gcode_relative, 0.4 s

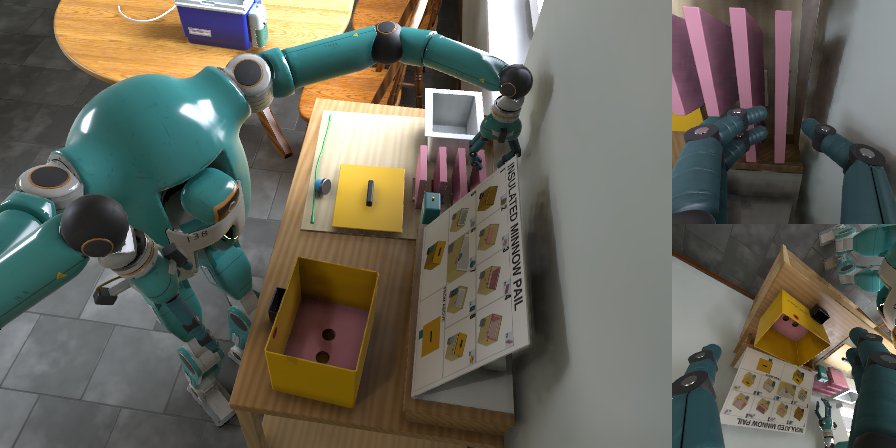R 404 -206 1223, 11 29 -95, -94 35 0, 126, tips 0 -75 146, 12 74 147, -12 74 147. L 476 583 998, 0 0 -100, 82 58 0, 34, tips 0 26 145, 12 -25 147, -12 -25 147. Base. Camera 856 -391 1942, -43 47 -77, 74 67 0

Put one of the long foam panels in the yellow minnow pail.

T2 G91 G1 X-1.1 Y-0.1 Z-11.1 A0.0 B0.0 C0.0 S34.3
